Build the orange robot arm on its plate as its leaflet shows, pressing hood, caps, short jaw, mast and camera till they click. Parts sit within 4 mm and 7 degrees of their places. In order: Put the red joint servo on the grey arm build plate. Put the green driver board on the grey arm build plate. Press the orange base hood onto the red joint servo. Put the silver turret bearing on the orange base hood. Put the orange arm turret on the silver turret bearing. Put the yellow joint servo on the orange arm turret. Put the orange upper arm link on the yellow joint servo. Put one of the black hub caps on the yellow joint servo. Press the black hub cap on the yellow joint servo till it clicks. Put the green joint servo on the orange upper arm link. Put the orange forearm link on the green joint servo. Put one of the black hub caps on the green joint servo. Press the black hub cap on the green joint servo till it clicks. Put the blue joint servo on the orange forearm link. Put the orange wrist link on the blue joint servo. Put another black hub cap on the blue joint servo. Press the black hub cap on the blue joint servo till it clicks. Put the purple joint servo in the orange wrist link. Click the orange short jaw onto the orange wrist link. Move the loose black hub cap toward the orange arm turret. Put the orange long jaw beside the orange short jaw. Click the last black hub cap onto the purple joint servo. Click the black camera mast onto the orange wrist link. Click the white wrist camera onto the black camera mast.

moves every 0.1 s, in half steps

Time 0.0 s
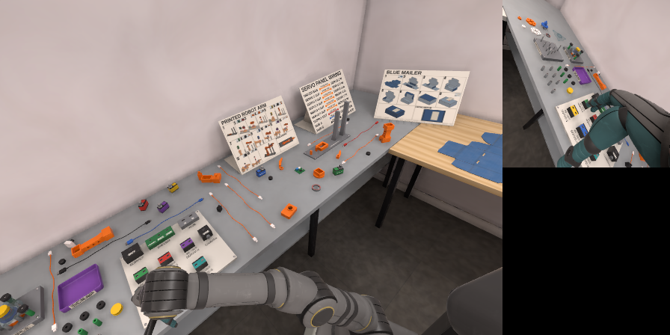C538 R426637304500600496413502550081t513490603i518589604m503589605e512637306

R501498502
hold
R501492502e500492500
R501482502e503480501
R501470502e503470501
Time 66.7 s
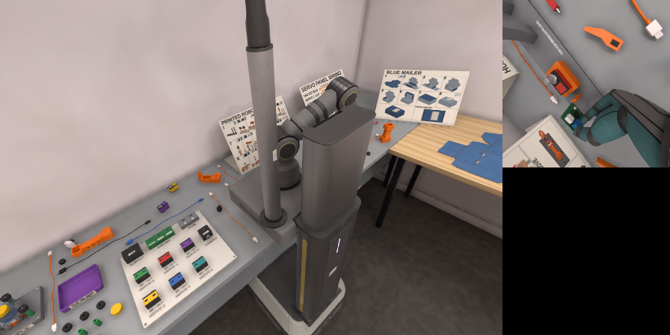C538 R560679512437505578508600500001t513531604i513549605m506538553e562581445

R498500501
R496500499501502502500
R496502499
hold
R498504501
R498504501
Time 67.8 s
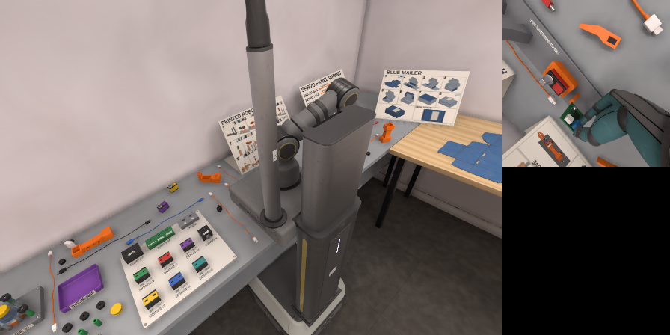C538 R560680512439504579506600500001t513530604i513549605m506538553e563582445

R498498501500500500500
hold
hold
hold
hold
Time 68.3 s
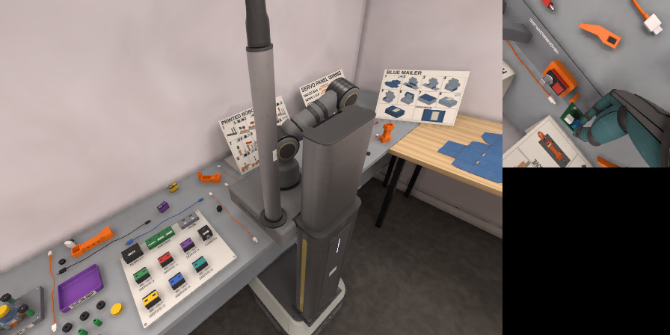C538 R560680512439504579505600500001t513530604i513549605m506538553e563582445

R498500501498498501500
R499498503
R497496505501496502500
hold
hold
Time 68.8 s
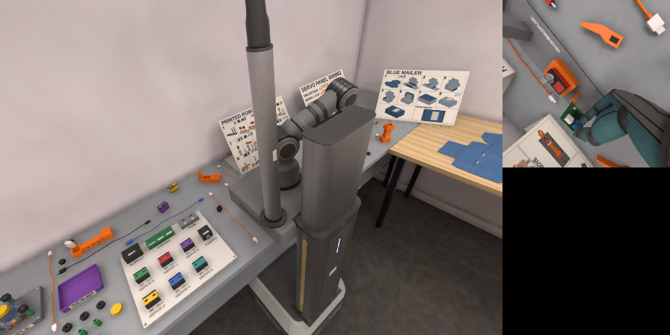C538 R559680512437503578505600499001t513530604i513549605m506538553e562582445

R499502503
hold
R498504501
R498504501
hold
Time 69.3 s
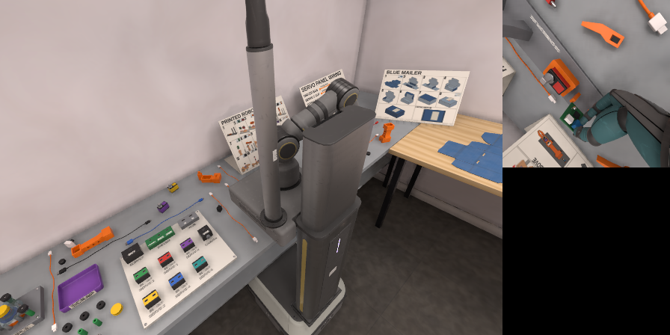C538 R559680512437503578504600500001t513530604i513549605m506538553e563582445

R500502500499500503500
R500502500497500505500
R500504500495500506500
R499504503495500506500
R499504503497500505500
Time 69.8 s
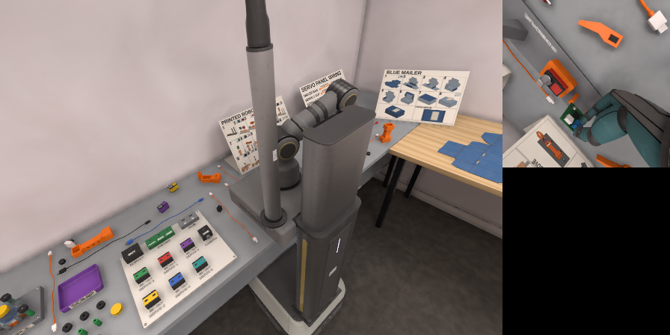C538 R560681512437503578501600498001t513530604i513549605m506538553e563584446

R499504503497500505500
R501504502
R498506501499500503500
R498510501
R498512501
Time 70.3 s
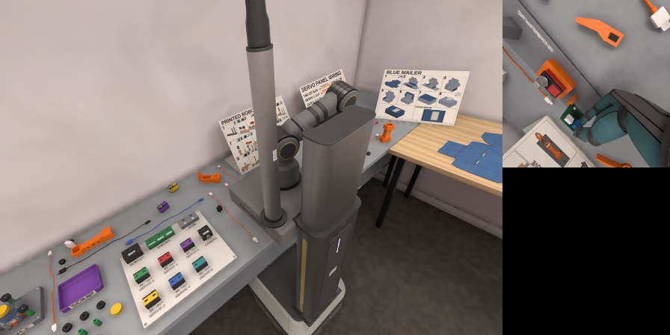C538 R560682512437502578499600497001t513530604i513549605m506538553e563585447

R500510500
hold
R498502501
hold
hold
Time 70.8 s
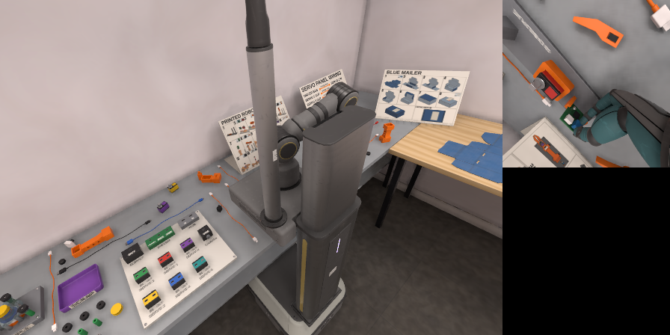C538 R560684512437502578498600497001t513530604i513549605m506538553e564586447

hold
Rt501512496
R498502501
R498504501497500499500
R500506500495500497500
R501504502492500494500
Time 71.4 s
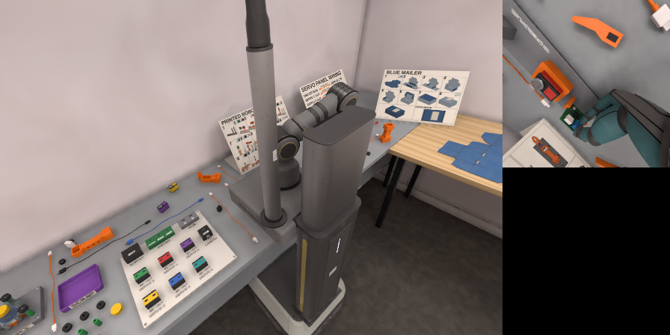C538 R560685512437503578499600495001t513530604i513549605m506538553e564586448

R501502502491500492500
R499500503489500491500
R498500501489500491500
R500502500489500493500
R500500500494500494500
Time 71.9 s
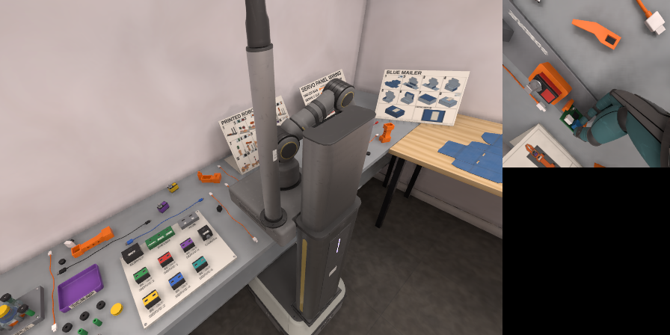C538 R560685512438513577505599488001t513530604i513549605m506538553e561583450

hold
hold
R498500501500500500500t501510497i501490497
Rt501505499i501496499
Rt500499500i500500499
Ri500501500
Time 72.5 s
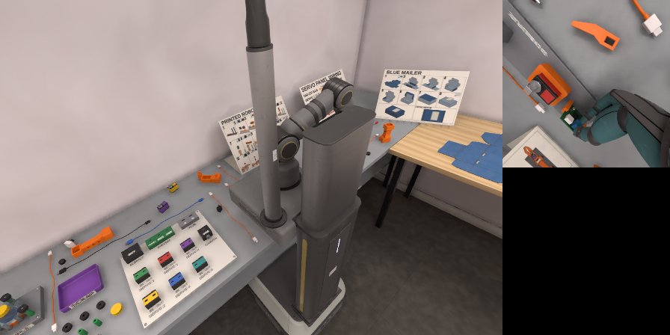C538 R560686512438514577506599487001t513530604i513551605m506538553e561583451

Rt500498500i500501500
Rt500498500i500502500
Rt500496500i500503500
hold
hold
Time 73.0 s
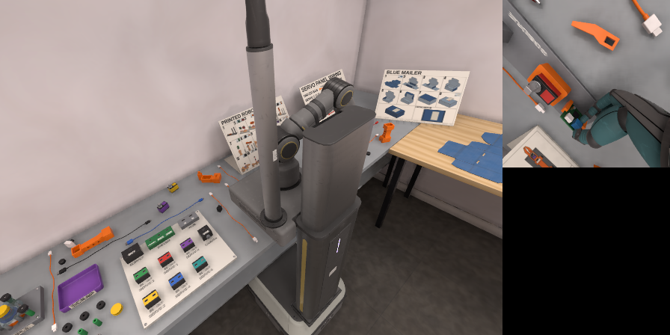C538 R560686512438514577506599487007t513526604i513554605m506538553e561583451

hold
hold
R501498497t500499500i500499500m500499504
R508496491m500500505
R512492484m500499506
R517488480i499500500m500500503
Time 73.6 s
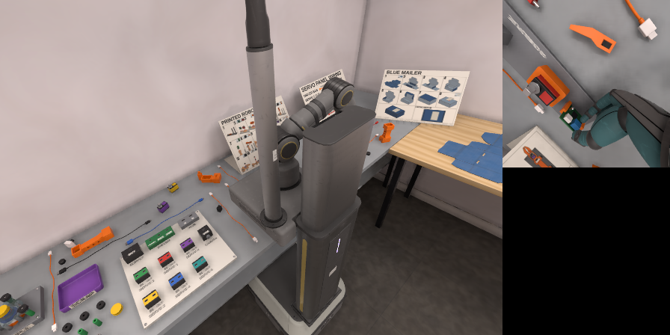C538 R561685511438514577506599487009t513525604i513554606m506538556e561582450

R518480478i500501500
R520474477m499500502
R516476483
hold
Rm500500502
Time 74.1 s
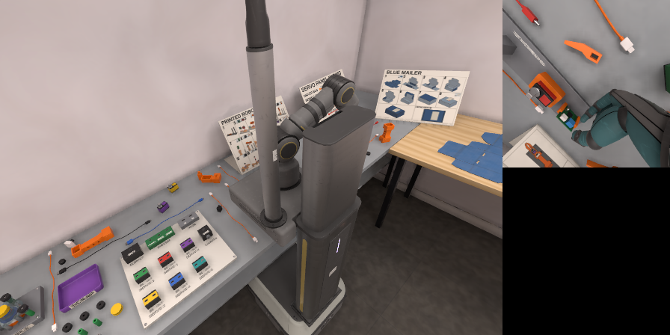C538 R565681507438514577506599487009t513525604i513555606m505537560e560579447

hold
hold
R494466500493498498500
R485438498486496494500m500499501
R460432492475492487500
